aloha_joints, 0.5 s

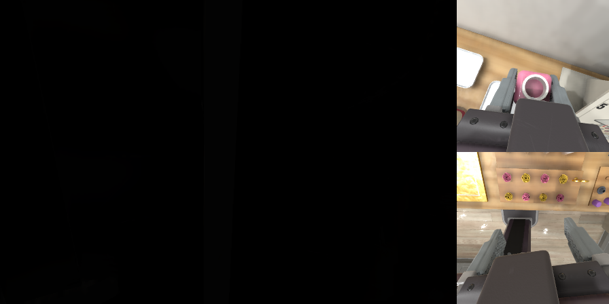R joints -14 1 16 129 0 35 2, 316 -124 291, -1 0 -100, 21 -98 0, 94. L joints -1 43 67 20 -47 9 53, 693 200 142, 69 10 -71, 14 -99 0, 48. Torso joints 836. Base. Camera -159 -25 376, 87 -40 -29, -40 -91 3
[-0.023, 0.758, 1.162, 0.341, -0.813, 0.158, 0.926, 0.51, -0.249, 0.015, 0.286, 2.243, 0.002, 0.602, 0.040, 1.00, 0.836, 0.000, 0.000, 0.000]

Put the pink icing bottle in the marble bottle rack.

[-0.095, 0.094, 1.699, 0.535, -1.192, 0.135, 1.317, 0.41, -0.249, 0.010, 0.310, 2.230, 0.000, 0.595, 0.041, 1.00, 0.839, 0.000, 0.000, 0.000]
